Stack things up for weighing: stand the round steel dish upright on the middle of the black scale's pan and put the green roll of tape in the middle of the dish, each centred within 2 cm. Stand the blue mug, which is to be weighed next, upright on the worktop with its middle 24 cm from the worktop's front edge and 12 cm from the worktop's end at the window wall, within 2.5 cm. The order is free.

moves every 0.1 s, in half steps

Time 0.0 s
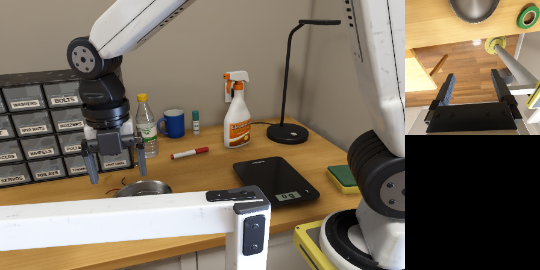C525 R465563347500600500597500523068

hold
R497500503
R494502505500500497496
R486504511
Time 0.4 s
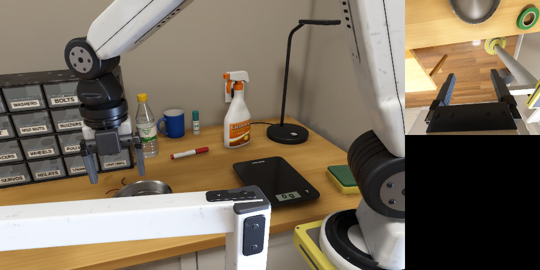C525 R464563348501600500597499523064

R477504516501500494492
R468508524502500493500
R458512531504500489495
R453518538503500487500
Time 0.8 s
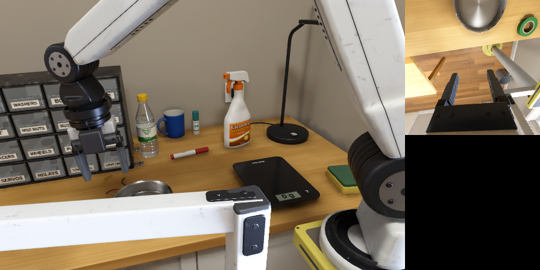C525 R456565353507600502597492523054

R451524542504500486494
R451530545504500486500
R452536546503500485494
R459540548503500485500
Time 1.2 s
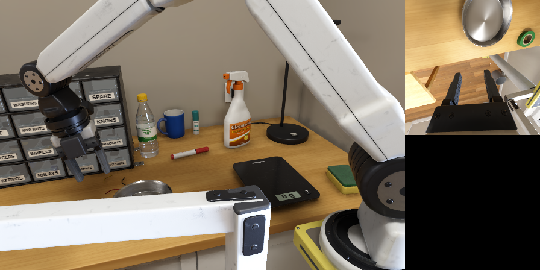C525 R446572363519598504595481523042

R465544546504500486494
R472548545504500486500
R480554549504500486497
R490558544503500487500
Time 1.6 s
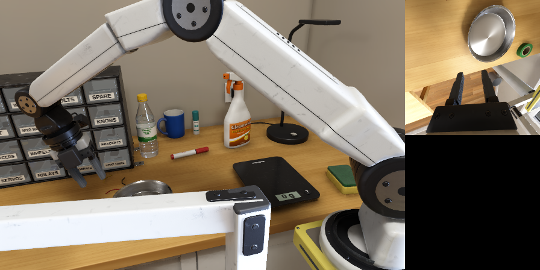C525 R441583373529596507593470522033

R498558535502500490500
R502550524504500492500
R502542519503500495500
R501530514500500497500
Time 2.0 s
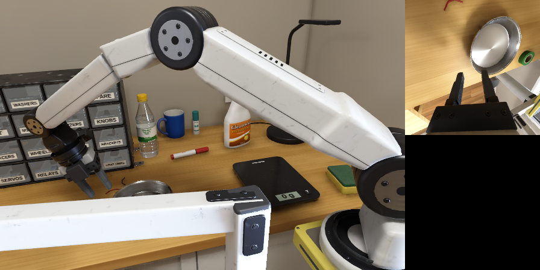C525 R441593378534594508591465521033

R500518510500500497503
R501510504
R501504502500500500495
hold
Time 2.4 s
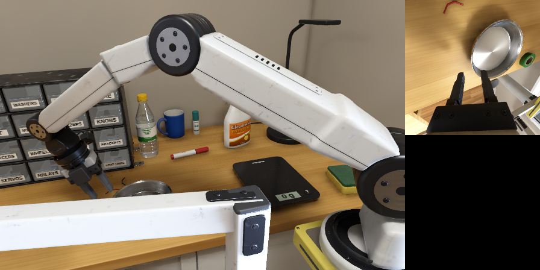C525 R441595380535593508591464521031

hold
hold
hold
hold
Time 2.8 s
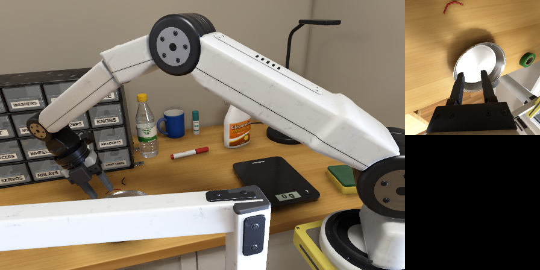C525 R441595380535593508591464521031

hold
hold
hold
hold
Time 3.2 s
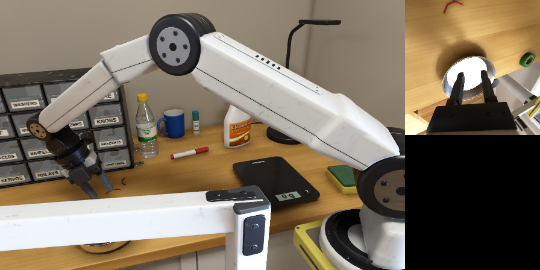C525 R441595380535593508591464521031

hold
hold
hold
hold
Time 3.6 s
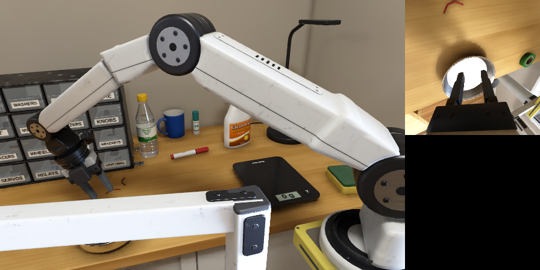C525 R441595380535593508591464521031

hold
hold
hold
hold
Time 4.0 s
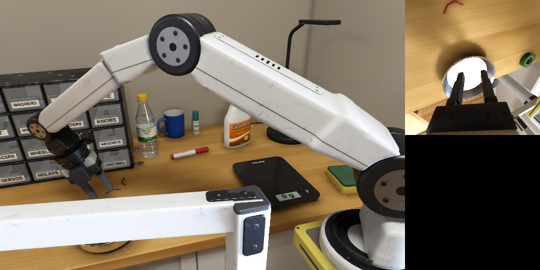C525 R441595380535593508591464521031

R503498497500500503500
R506498498
R510496497499500508500
R517494496497500513500
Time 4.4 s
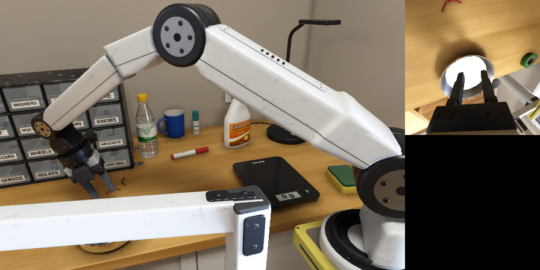C525 R443594379530595508592469522031

R522490495495500517500
R526490494494500521500
R531490493494500525500
R532492489494500528500
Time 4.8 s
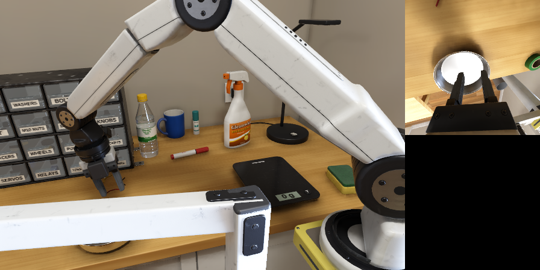C525 R449592377515599504596485523031

R532494489494500528500
R532498489493500526500
R531500488493500526500
R532502489491500528500
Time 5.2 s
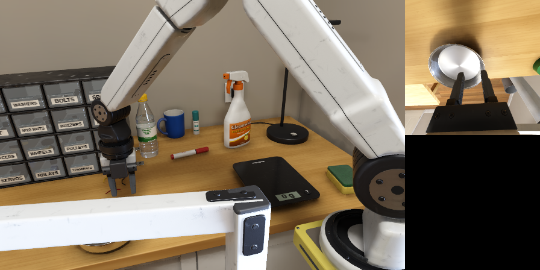C525 R456592375494600499597506523031

R531506488491500528500
R531510488494500528500
R530512489494500525500
R527514491495500522500
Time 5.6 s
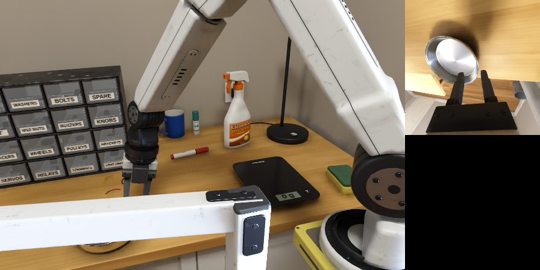C525 R462594373475597494594526522031

R521514494495500519500
R516512495497500515500
R512508496498500510500
R507504497499498506500
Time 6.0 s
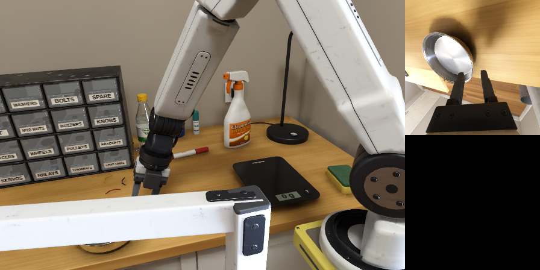C525 R465596372466594492591535521031

R503502497
R502502499500500500500
hold
R500500500
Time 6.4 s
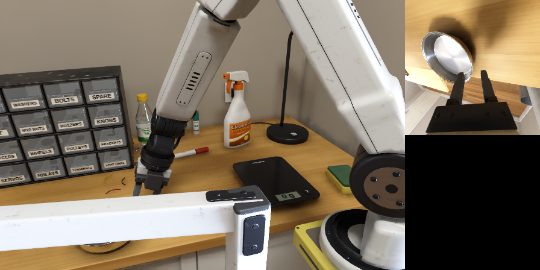C525 R466596371465593492591536522031

hold
R497502500
R496508498500500500503
R495516497
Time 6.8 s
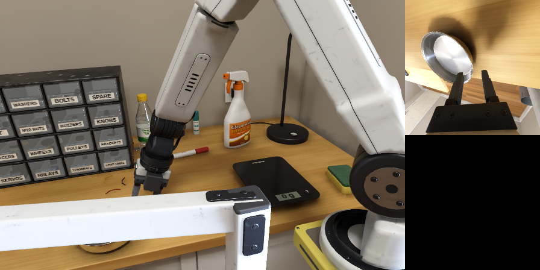C525 R465597371465593492591536522034

R493524498500500500495
R487530497
R486532496
R487532497
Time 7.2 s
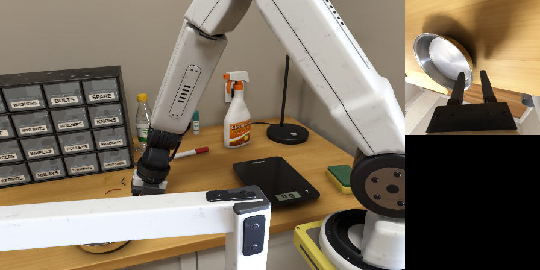C525 R463604370465593492591536522029

R490528498
R493518498
R494510499500500500503
hold
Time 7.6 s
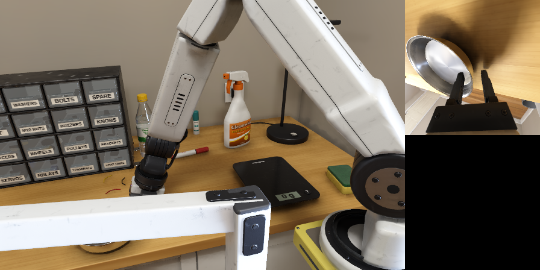C525 R461607370465593492591536522032

R497502500500500500496
hold
R500500500
hold
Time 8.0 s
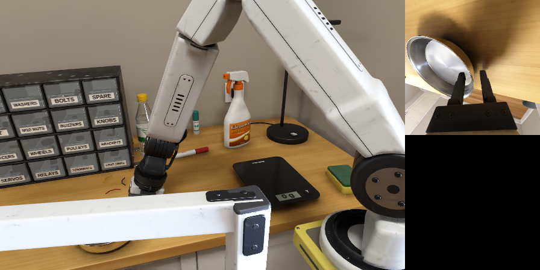C525 R461607370465593492591536522028

hold
R500500500500500500473
hold
hold
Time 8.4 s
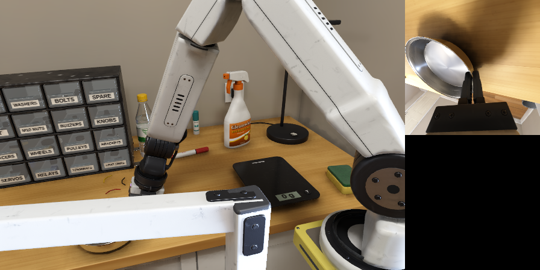C525 R461607370465594492591535522003

R500500500
hold
hold
R500494500
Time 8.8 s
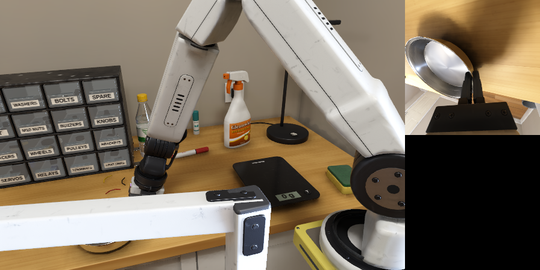C525 R461607370466594492591535522003

R503486500
R501472502
R503460503
R510446510500500503500
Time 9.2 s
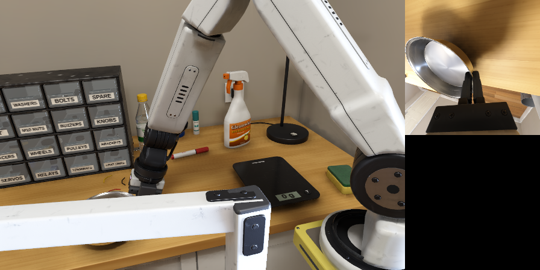C525 R462601371466594492591535522003

R523440515
R541448526
R558460533
R569472537
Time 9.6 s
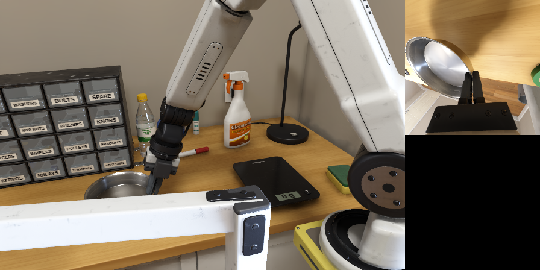C525 R472591376465593492591536522003

R571480538
R572488535
R570494533
R572496532
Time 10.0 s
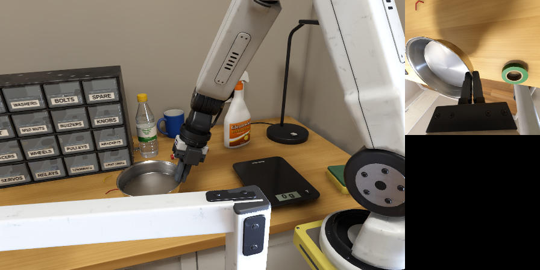C525 R487589384465593492591536522003

R573498536
R574498535
R574498535
R573498533
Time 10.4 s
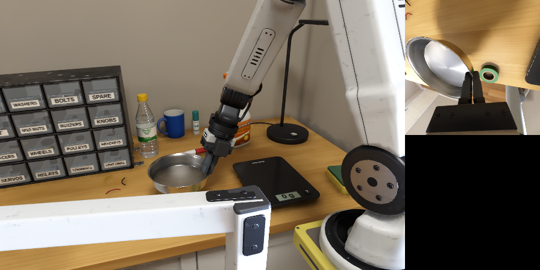C525 R503589391465593492591536522003

R573500533
R574502535
R573504536
R572502535
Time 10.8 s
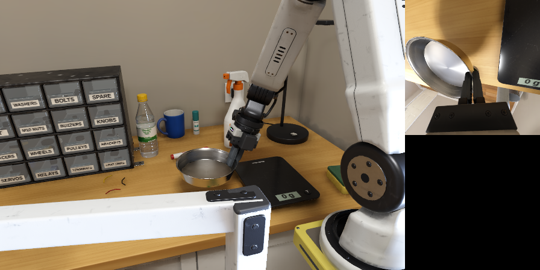C525 R519590399465593492591536522003

R573500533
R574498538
R575500539
R576500537
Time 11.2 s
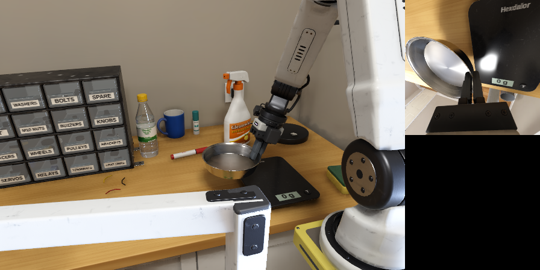C525 R536590407465593492591536522003

R574500535
R573504533
R572510532
R565516527
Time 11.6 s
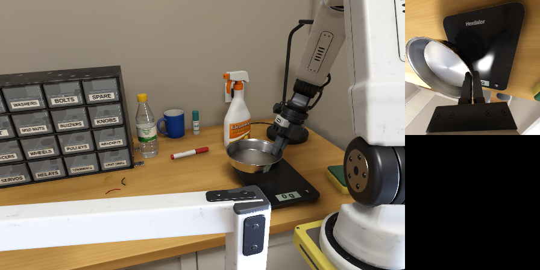C525 R551592414465593492591536522003

R556520524
R548520521
R539516517
R527510511
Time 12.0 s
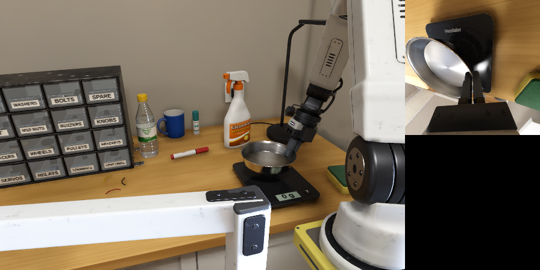C525 R561596418465593492591536522003

R516504507
R507500502
R501498502
hold
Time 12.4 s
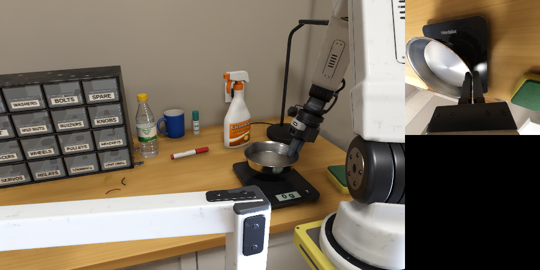C525 R562596418465593492591535522003

hold
R500500500
R500504500
R500510500
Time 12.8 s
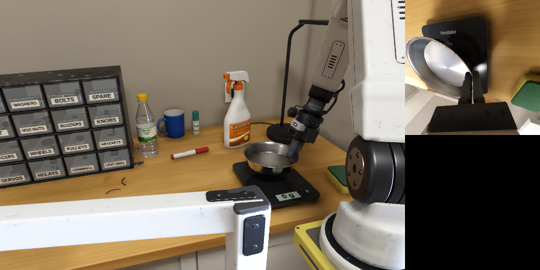C525 R562597418465594492591535522003

R500514500
R500518500
R501518502
R501514502
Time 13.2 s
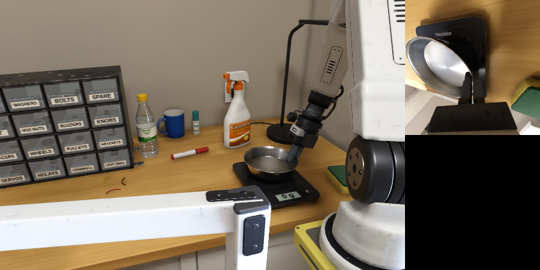C525 R562601418465594492591535522003

R500508500
R500506500
R500504500
hold
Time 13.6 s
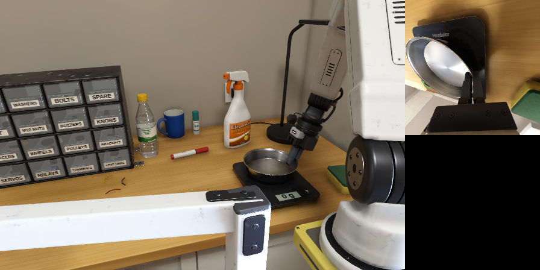C525 R562603418465593492591536522003

R500498500500500503500
hold
hold
R500500500
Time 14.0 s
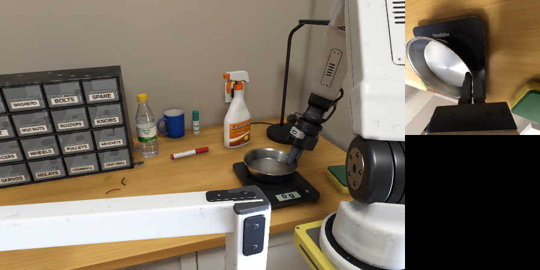C525 R562603418465593492591536522003

R500502500
R500502500
hold
hold
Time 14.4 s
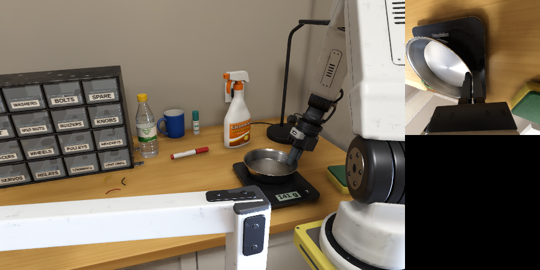C525 R562603418465593492591536522003

R500502500500500500522
hold
hold
hold
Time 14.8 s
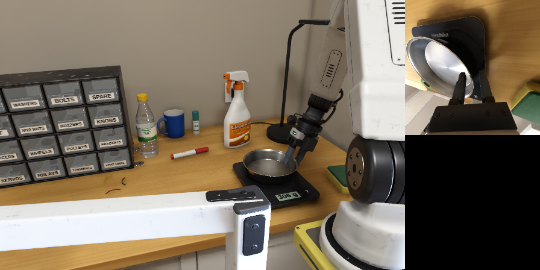C525 R562603419465593492591536522025

hold
hold
R502494499
R503486500
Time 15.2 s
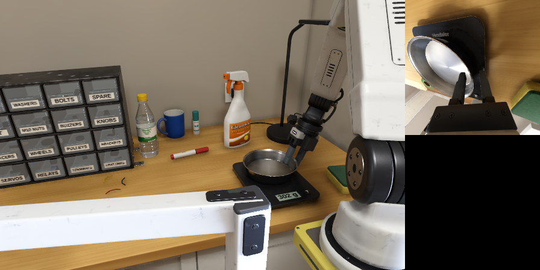C525 R563602418465593492591536522025

R507474502
R513466503
R515462503
R514462504
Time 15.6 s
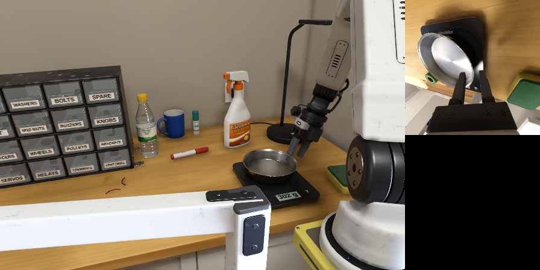C525 R565596419465593492591536522025

R511470504
R507482502
R503492500
hold
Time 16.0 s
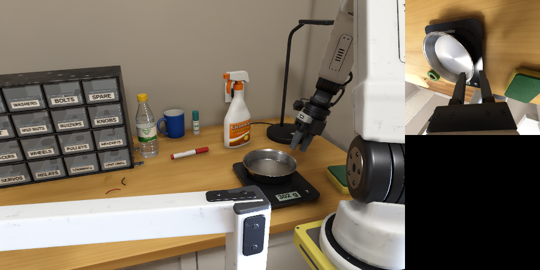C525 R566592419465593492591536522025

hold
hold
R495498497500500497505
R488494492500500497508
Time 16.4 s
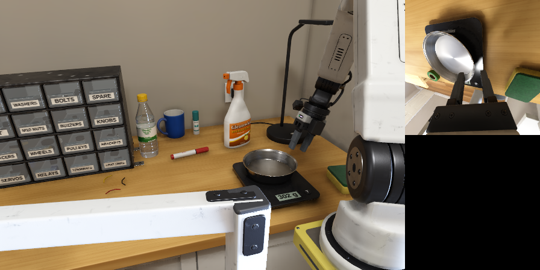C525 R566591419466594492591535522033

R477490485501500494500
R464488478501500492509
R449484469503500487500
R437484461504500486508
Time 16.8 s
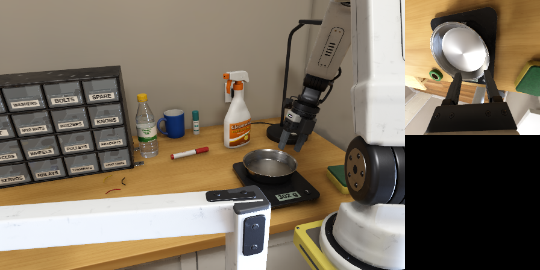C525 R557588413473596493593528522049

R435490455504500486500
R434496450503500487506
R435500447503500487500
R433502446503500487506
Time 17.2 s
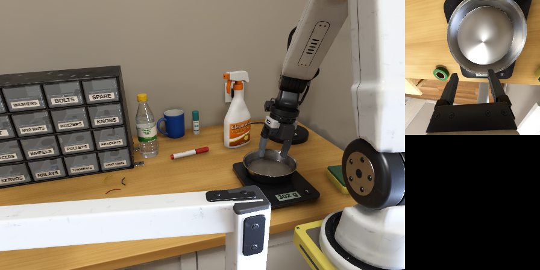C525 R543588403482598496596518523061

R435506445503500487500
R435508445503500487505
R435510445501500489500
R435510445502500490500
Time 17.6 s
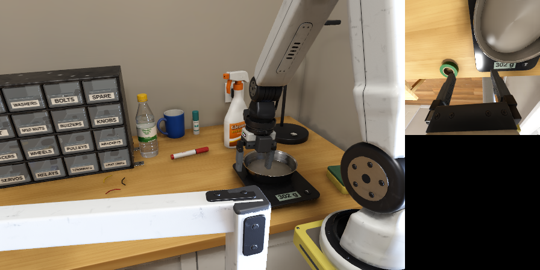C525 R529590391492600498597509523067

R436512446502500490500
R439518446501500492500
R444534450502500493500
R449546456501500494500
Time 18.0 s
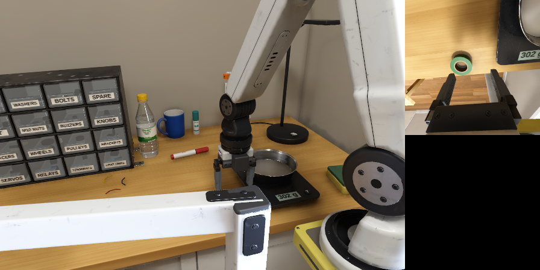C525 R516595380498600500597502524067

R461546465499500496500
R471540474
R482528484
R490518490500500500500
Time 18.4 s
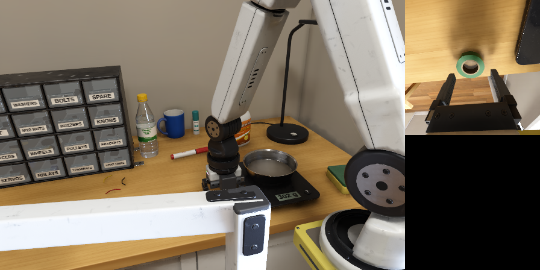C525 R510603375500600500597500523067

R496508495
hold
R500500500
hold
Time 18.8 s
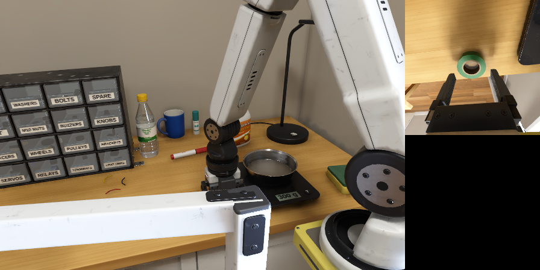C525 R510603374500600500597500524067

hold
R499502498
R499506498
R499512498
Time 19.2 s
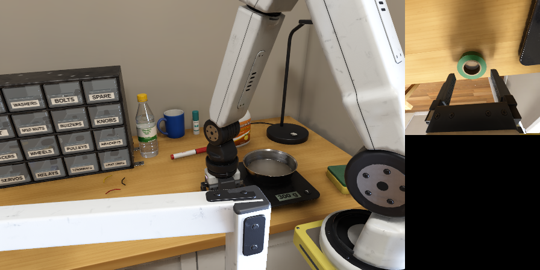C525 R510604374500600500597500524067

R497518500
R497520500
R500520500
R500522500
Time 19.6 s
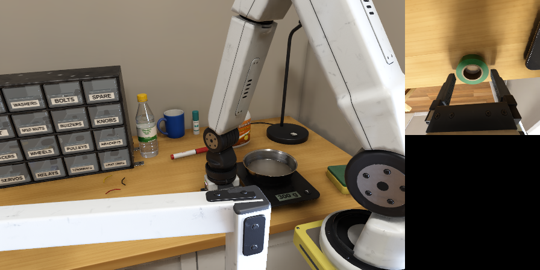C525 R510609374500600500597500524067

R498520501
R500514500
R500508500
hold
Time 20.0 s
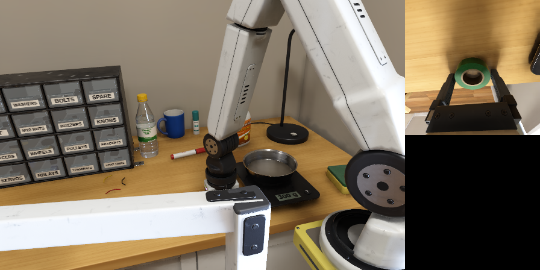C525 R509611374500600500597500524067

R500502500
hold
hold
R500500500500500500495
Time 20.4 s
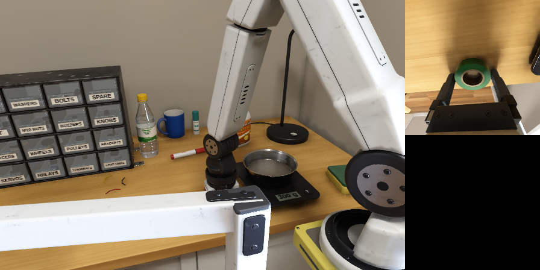C525 R510612374500600500597500524067

hold
hold
R500500500500500500495
hold
